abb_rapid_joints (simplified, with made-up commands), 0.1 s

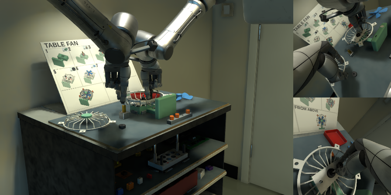R joints 79 21 -110 91 59 -86 155, 631 -64 62, 0 0 -100, 54 -84 0, 9, tips 15 31 135, 17 66 136, 6 47 80, -11 43 71. L joints 79 55 -125 125 2 -51 114, 520 146 112, 0 0 -100, -94 35 0, 17, tips 15 -27 134, 16 -74 136, 7 -47 80, -11 -43 71. Torso joints 833. Camera -245 675 346, 75 -62 -25, -64 -77 -2
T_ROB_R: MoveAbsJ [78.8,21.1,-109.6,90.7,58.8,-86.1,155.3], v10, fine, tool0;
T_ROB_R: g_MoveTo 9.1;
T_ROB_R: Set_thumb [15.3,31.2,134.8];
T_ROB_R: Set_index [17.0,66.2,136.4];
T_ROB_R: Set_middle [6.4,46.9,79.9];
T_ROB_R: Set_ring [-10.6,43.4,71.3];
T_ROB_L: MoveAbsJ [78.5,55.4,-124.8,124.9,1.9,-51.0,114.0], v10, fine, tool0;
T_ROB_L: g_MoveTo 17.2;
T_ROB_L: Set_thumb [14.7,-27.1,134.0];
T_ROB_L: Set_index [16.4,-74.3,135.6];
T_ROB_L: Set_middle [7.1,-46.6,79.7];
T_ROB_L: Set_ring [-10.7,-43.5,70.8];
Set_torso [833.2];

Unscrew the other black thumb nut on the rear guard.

T_ROB_R: MoveAbsJ [79.4,22.4,-111.8,93.2,54.5,-82.9,151.7], v100, fine, tool0;
T_ROB_R: g_MoveTo 0.0;
T_ROB_R: Set_thumb [16.9,47.6,129.7];
T_ROB_R: Set_index [18.5,52.7,131.3];
T_ROB_R: Set_middle [6.4,46.9,76.9];
T_ROB_R: Set_ring [-10.6,43.4,68.3];
T_ROB_L: MoveAbsJ [78.4,55.3,-124.8,124.8,1.8,-51.1,114.1], v10, fine, tool0;
T_ROB_L: g_MoveTo 17.3;
T_ROB_L: Set_thumb [14.1,-27.3,133.9];
T_ROB_L: Set_index [16.2,-74.1,135.5];
T_ROB_L: Set_middle [7.0,-46.7,80.0];
T_ROB_L: Set_ring [-10.7,-44.1,70.4];
Set_torso [834.6];
